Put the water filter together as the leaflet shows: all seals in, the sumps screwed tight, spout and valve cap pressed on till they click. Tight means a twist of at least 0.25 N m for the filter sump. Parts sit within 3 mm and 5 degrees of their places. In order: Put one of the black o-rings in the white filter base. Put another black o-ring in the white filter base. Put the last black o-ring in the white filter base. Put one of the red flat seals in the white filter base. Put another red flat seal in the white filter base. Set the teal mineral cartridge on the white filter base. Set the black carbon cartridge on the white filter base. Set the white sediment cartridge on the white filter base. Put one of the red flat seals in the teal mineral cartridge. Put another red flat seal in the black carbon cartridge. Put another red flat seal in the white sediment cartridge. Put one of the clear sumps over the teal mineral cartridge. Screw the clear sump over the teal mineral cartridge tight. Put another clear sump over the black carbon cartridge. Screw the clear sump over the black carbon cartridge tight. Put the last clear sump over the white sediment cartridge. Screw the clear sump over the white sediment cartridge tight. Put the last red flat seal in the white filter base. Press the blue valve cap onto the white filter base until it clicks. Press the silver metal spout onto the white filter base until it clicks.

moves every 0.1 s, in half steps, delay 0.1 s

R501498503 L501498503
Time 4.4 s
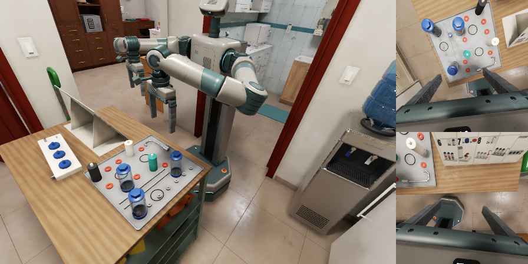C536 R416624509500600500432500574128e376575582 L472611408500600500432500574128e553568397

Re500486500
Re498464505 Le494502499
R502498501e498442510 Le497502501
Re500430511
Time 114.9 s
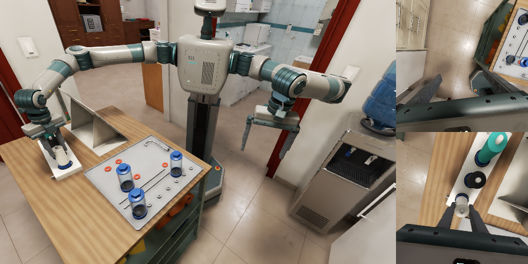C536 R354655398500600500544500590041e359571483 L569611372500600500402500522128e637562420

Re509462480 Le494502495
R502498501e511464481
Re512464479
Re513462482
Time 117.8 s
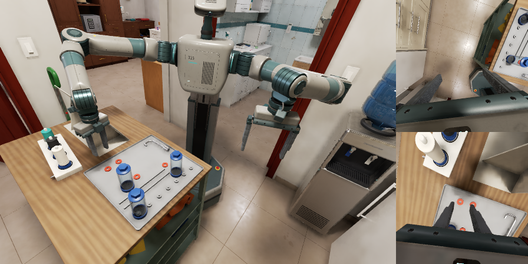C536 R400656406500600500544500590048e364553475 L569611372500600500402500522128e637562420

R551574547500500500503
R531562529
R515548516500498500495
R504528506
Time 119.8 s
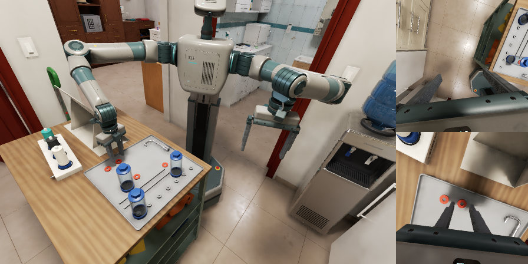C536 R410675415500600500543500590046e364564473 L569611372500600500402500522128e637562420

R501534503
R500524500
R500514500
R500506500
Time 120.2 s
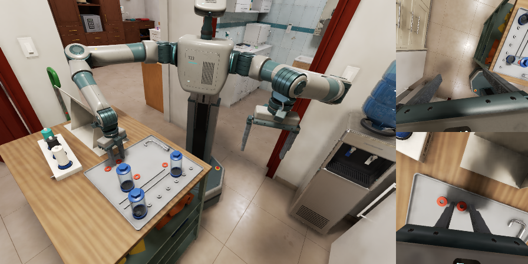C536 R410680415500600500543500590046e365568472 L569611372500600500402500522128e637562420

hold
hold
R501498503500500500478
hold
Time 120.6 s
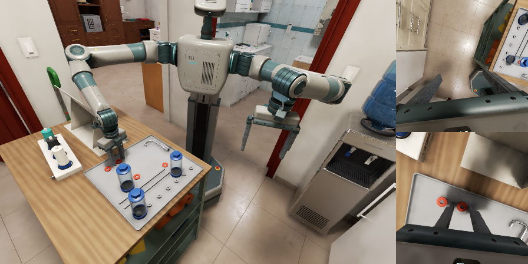C536 R410681415500600500543500590035e365568472 L569611372500600500402500522128e637562420

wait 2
R499496502
R501484503498500499492
R501470503
R501454503
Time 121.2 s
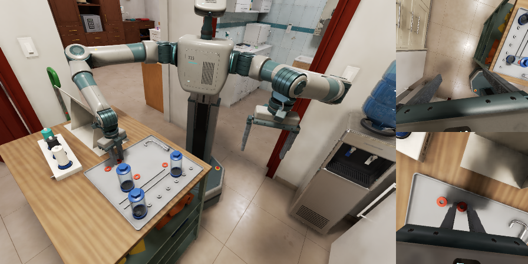C536 R410680415500600500543500590031e364567473 L569611372500600500402500522128e637562420

R501446503
R501450503
R501462503502500501500
R501478503
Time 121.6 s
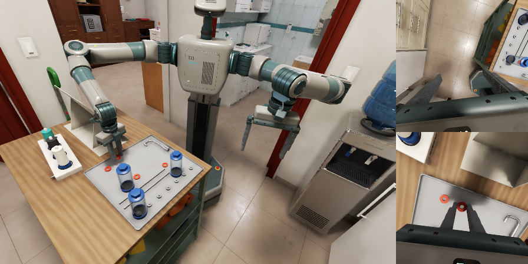C536 R410671415500600500543500590031e363564475 L569611372500600500402500522128e637562420

hold
hold
hold
R501484503
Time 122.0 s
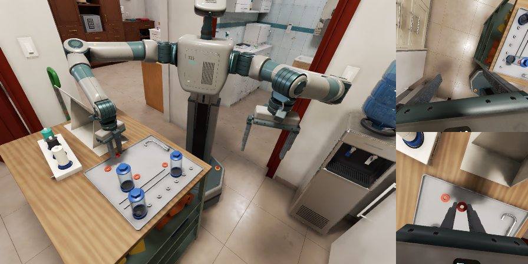C536 R410670415500600500543500590031e363563475 L569611372500600500402500522128e637562420

R501464503
R499430502
R495404502
R483384499
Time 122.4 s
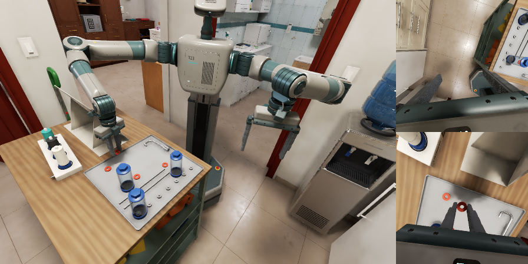C536 R410660415500600500543500590031e362559477 L569611372500600500402500522128e637562420

R466382498
R437396494
R410418490
R387444488
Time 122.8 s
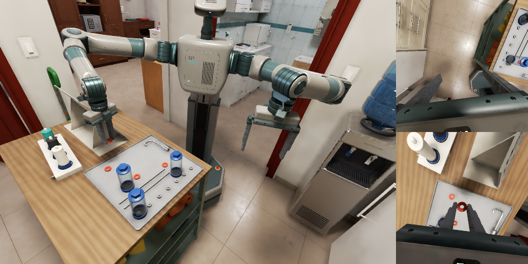C536 R401642414500600500543500590031e359552485 L569611372500600500402500522128e637562420

R376464488
R373478491e489504530
R373484495e490506526
R370490505e490508528
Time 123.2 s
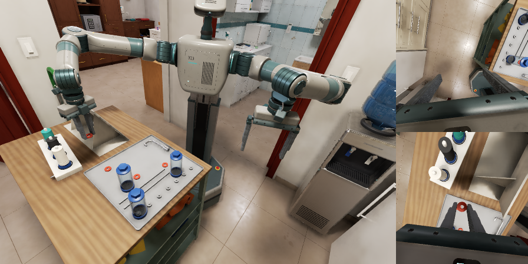C536 R383638412501600501543499590031e356552490 L568611372500600500402500522128e637562420

R368492515e487510534
R367496523e487512534
R370498531e488512532
R373498539
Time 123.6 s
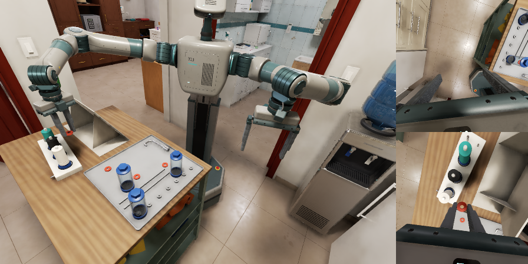C536 R360637413501600500543499590031e354554497 L569611372500600500402500522128e637563419

R376500547
R378500552
R381502556
R392502554
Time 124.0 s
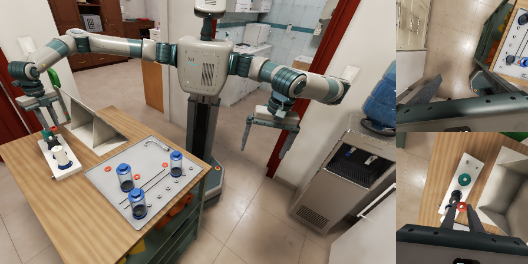C536 R338637421501600500543500590031e351557504 L568611372500600500402500522128e637563419

R406508548
R434518534
R460526521
R482522510
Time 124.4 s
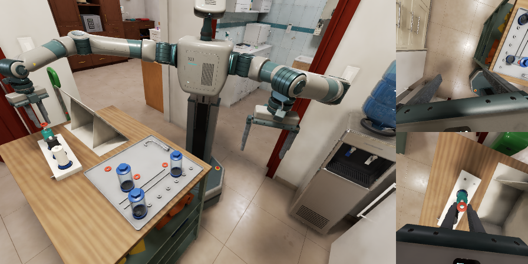C536 R323639428501600500543500590031e350559508 L568611372500600500402500522128e637563419

R496514505
hold
hold
hold
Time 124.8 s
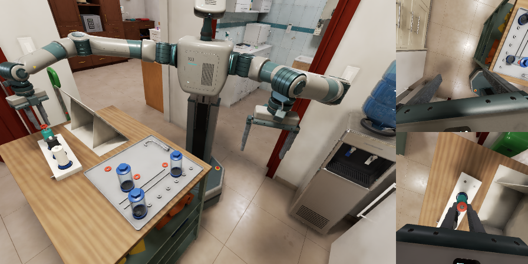C536 R321642429500600500543500590031e350561508 L568611372500600500402500522128e637563419

hold
hold
hold
R504496502
R504496500
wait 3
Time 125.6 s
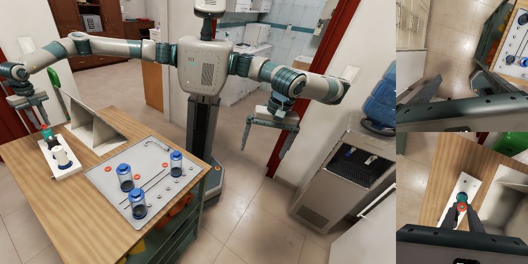C536 R321642428500600500543500590031e350561508 L568611372500600500402500522128e637563419

R504502502
R504506502e502496486
R504510502
R502512501
R504516502
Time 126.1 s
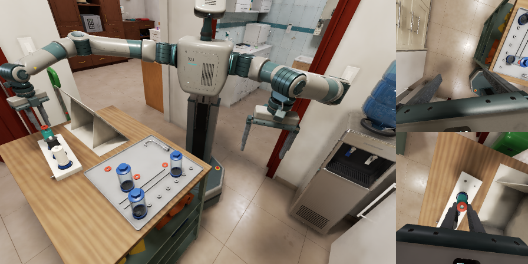C536 R322644428500600500543500590031e350560508 L568611372500600500402500522128e637563419

R501518503
R501514503
hold
R502502501
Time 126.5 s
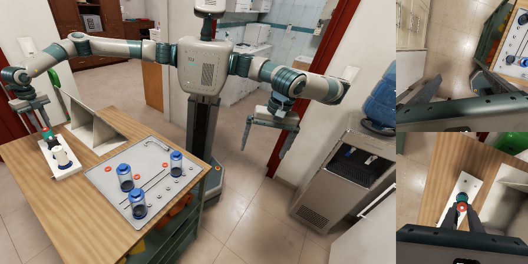C536 R321647428500600500543500590031e350561507 L568611372500600500402500522128e637563419

hold
hold
hold
R504498502500500500515
R504498502500500500513
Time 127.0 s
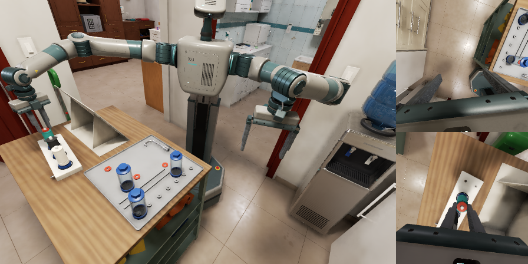C536 R321647428500600500543500590031e350562507 L568611372500600500402500522128e637563419

hold
R501496503
R501494503
R503480503
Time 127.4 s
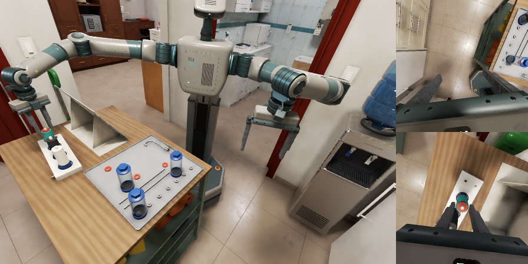C536 R322647428500600500543500590044e350562507 L568611372500600500402500522128e637563419

R510464502
R542454490
R580452474
R611460462500500500500
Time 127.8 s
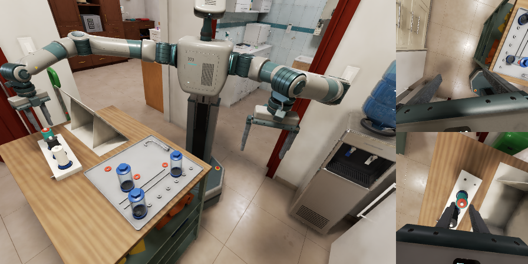C536 R327641427500600500543500590044e350559508 L568611372500600500402500522128e637563419

R624468457500500500504e509476471
R631476458e511476466
R631480458501500498497e514476454
R633486457e517482448
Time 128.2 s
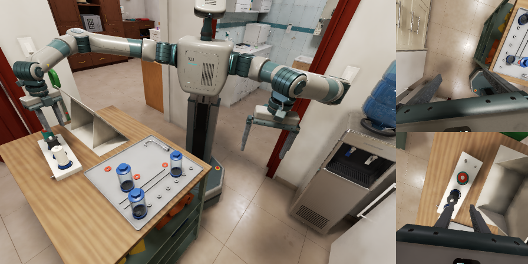C536 R348636419499600500544500590045e352555504 L568611372500600500402500522128e637563419

R632494454e520484441
R635504453e524488432
R632514454e527492425
R631526458e530496424
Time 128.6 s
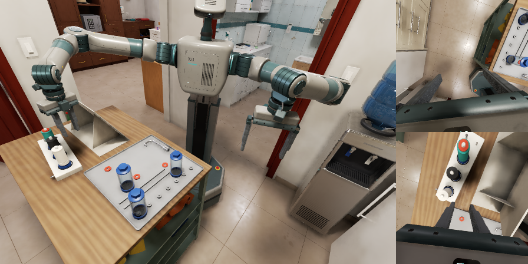C536 R371637411500600501544500590045e355553494 L568611372500600500402500522128e637563419

R627538461e533500421
R620552462498500499500
R610568466
R589590472
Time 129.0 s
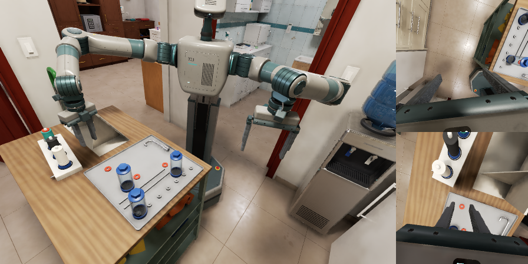C536 R392645405500600501544500590045e361554480 L569611372500600500402500522128e637563419

R566608479
R542614488
R525608494e519552463
R512588499
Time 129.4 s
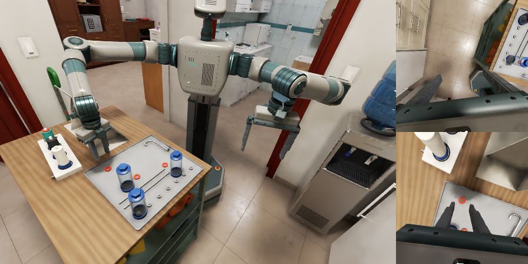C536 R401662402500600501544499590045e365560473 L569611372500600500402500522128e637563419

R505566502
R501540503
R499520502
hold
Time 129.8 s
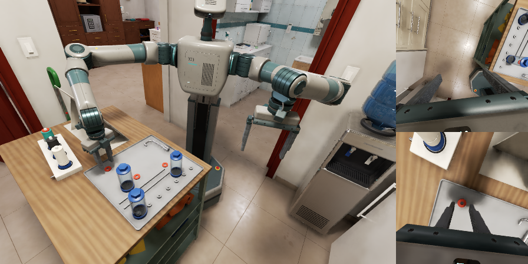C536 R402673401500600500544500590045e367567469 L569611372500600500402500522128e637563419

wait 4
R499498502
R498498504
hold
hold
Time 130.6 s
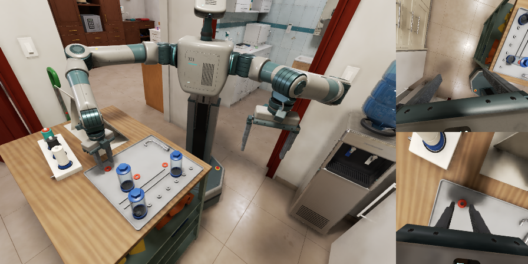C536 R402674401500600500544500590045e367567469 L569611372500600500402500522128e637563419

hold
R501512503
R501524503
R503536503
R501536503
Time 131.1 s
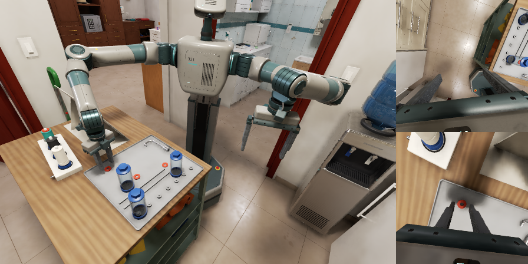C536 R402675402500600500544500590045e367568469 L569611372500600500402500522128e637563419

R501528503
R501516503
hold
hold
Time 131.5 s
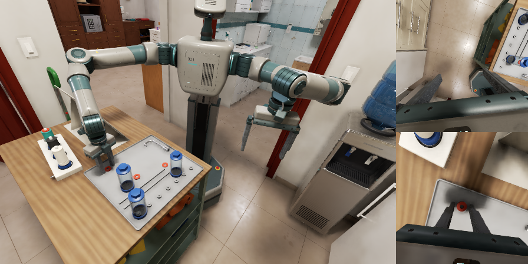C536 R402681402500600500544500590045e367571468 L569611372500600500402500522128e637563419

hold
R500498500500500500480
hold
hold
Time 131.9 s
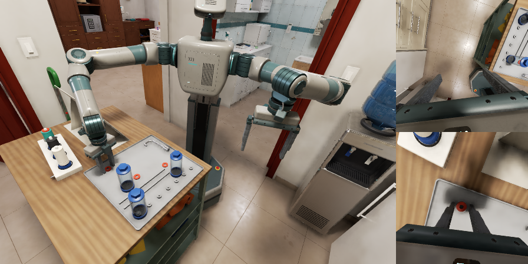C536 R402681402500600500544500590029e368571468 L569611372500600500402500522128e637563419

R501498503
R501490503
R501478503500500500495
R499460502
R499446502
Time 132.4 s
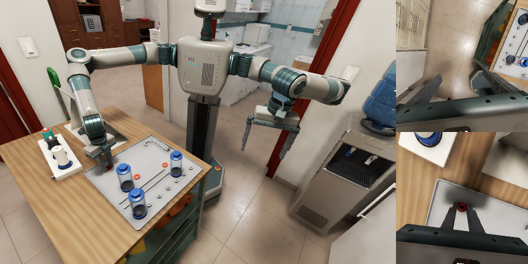C536 R402679402500600500544500590029e367570469 L569611372500600500402500522128e637563419

R500444500e498468504
R502452501
R501470503
hold
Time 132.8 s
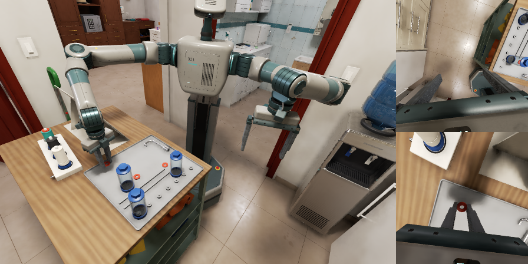C536 R402671401500600500544500590029e366566470 L569611372500600500402500522128e637563419

hold
hold
R496484500
R487468501
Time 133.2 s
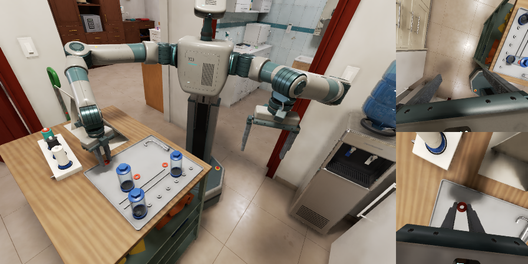C536 R402670402500600500544500590029e366565470 L569611372500600500402500522128e637563419

R462444496
R437430494
R417420489
R408414489
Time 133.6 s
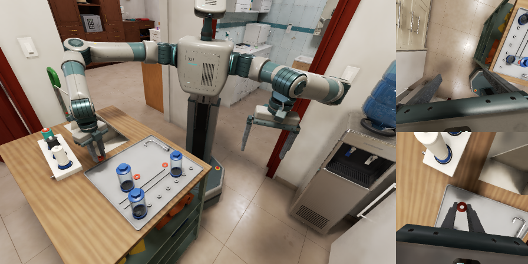C536 R393659400500600500544500590029e364561475 L569611372500600500402500522128e637563419

R401416491
R398416493e491474520
R392426502e491474525
R388434511
